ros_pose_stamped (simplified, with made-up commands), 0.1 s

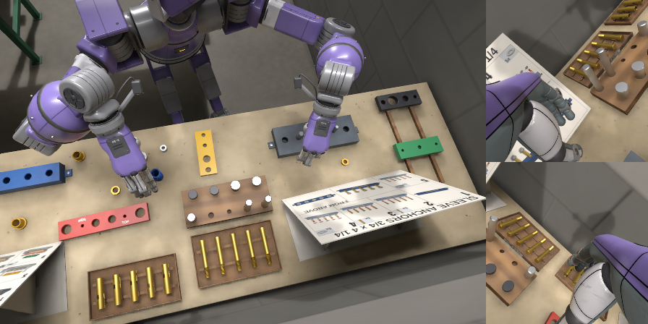R 480 -227 249, 0 0 -100, 100 0 0, 96, tips 15 -12 123, 21 106 124, 4 106 125, -13 107 122. L 571 183 163, 0 0 -100, -83 56 0, 34, tips 15 -22 124, 24 -71 125, 7 -72 125, -10 -40 66. Base. Camera 748 -120 920, -27 16 -95, 41 91 4
right_pose: {position: {x: 0.4800, y: -0.2273, z: 0.2494}, orientation: {x: 0.707, y: 0.707, z: 0.000, w: 0.001}}
right_gripper: {position: 0.0960}
right_thumb: {thumb_x: 0.0149, thumb_y: -0.0119, thumb_z: 0.1231}
right_index: {index_x: 0.0211, index_y: 0.1056, index_z: 0.1242}
right_middle: {middle_x: 0.0039, middle_y: 0.1062, middle_z: 0.1253}
right_ring: {ring_x: -0.0126, ring_y: 0.1067, ring_z: 0.1216}
left_pose: {position: {x: 0.5711, y: 0.1828, z: 0.1630}, orientation: {x: -0.467, y: 0.884, z: 0.002, w: 0.002}}
left_gripper: {position: 0.0339}
left_thumb: {thumb_x: 0.0149, thumb_y: -0.0224, thumb_z: 0.1244}
left_index: {index_x: 0.0239, index_y: -0.0711, index_z: 0.1253}
left_middle: {middle_x: 0.0067, middle_y: -0.0716, middle_z: 0.1251}
left_ring: {ring_x: -0.0100, ring_y: -0.0401, ring_z: 0.0657}
base: {forward: 0.0000, left: 0.0000, turn_left: 0.000}

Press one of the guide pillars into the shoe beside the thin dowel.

right_pose: {position: {x: 0.4801, y: -0.2273, z: 0.2489}, orientation: {x: 0.707, y: 0.707, z: 0.000, w: 0.001}}
left_pose: {position: {x: 0.5891, y: 0.1406, z: 0.1660}, orientation: {x: -0.463, y: 0.886, z: 0.001, w: 0.001}}
left_gripper: {position: 0.0354}
left_thumb: {thumb_x: 0.0149, thumb_y: -0.0214, thumb_z: 0.1244}
left_index: {index_x: 0.0239, index_y: -0.0721, index_z: 0.1253}
left_middle: {middle_x: 0.0067, middle_y: -0.0726, middle_z: 0.1251}
left_ring: {ring_x: -0.0100, ring_y: -0.0402, ring_z: 0.0649}
